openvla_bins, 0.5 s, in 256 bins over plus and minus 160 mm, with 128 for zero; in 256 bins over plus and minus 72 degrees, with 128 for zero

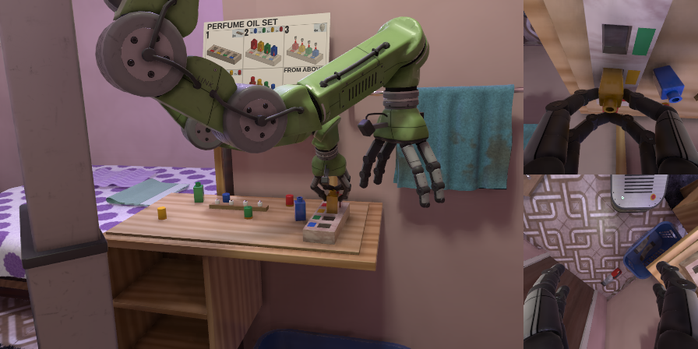R 253 25 809, 6 96 26, -49 -19 85, 126, tips 18 -74 147, 18 74 147, -18 74 147, -18 -74 147. L 209 55 1280, 21 74 64, -95 0 32, 25, tips 18 20 146, 18 -21 146, -18 -6 141, -18 4 140. Base. Camera 472, -4 -97 -24

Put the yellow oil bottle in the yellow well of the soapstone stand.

128 128 130 128 128 128 255 128 128 128 128 128 128 128 128 128 128 128 128 128 130 130 128 128 128 21 128 128 128 128 128 128 128 128 128 128 128 128 124 133 127
